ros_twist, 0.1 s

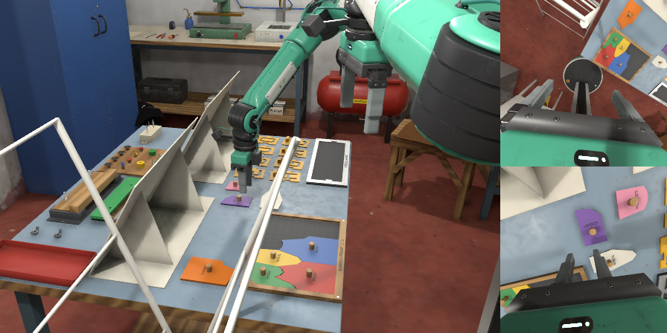R 523 -426 77, 0 0 -100, -44 -90 0, 36. L 396 64 472, 0 0 -100, 0 -100 0, 110. Base. Camera 666 756 735, -12 -89 -45, -99 13 0

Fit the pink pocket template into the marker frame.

right_twist: {linear: {x: 0.030, y: -0.209, z: -0.015}, angular: {x: 0.01, y: 0.01, z: -0.65}}
right_gripper: {position: 0.036}
left_twist: {linear: {x: -0.003, y: -0.004, z: 0.001}, angular: {x: 0.00, y: 0.00, z: 0.00}}
left_gripper: {position: 0.110}
cmd_vel: {linear: {x: 0.000, y: 0.000}, angular: {z: 0.00}}
